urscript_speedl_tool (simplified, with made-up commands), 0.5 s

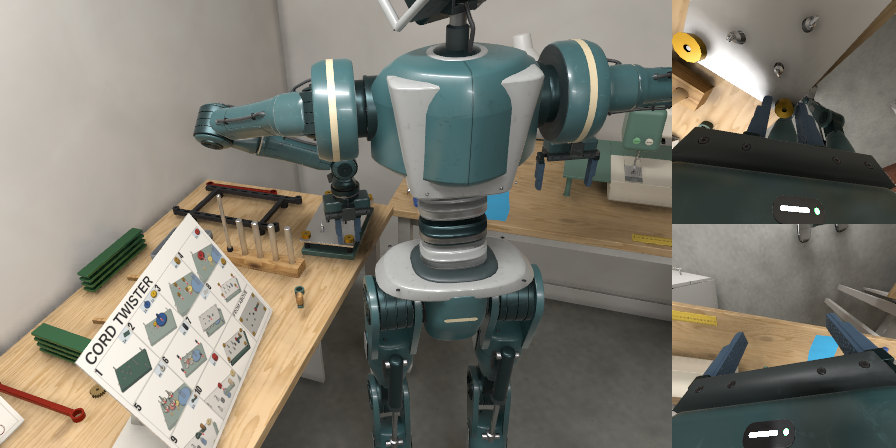R 508 703 1191, 0 100 0, -100 0 -3, 110. L -26 804 1158, 0 100 0, 99 0 13, 33. Base. Camera 869, -4 55 83, 100 7 0

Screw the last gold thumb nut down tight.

right: speedl(in_tool([0.000, 0.000, 0.000, 0.00, 0.00, 0.00]), a=5)
right: rq_move(0)
left: speedl(in_tool([0.000, 0.000, 0.001, 0.00, 0.00, -1.97]), a=5)
left: rq_move(178)
set_base([0.000, 0.000, 0.000])
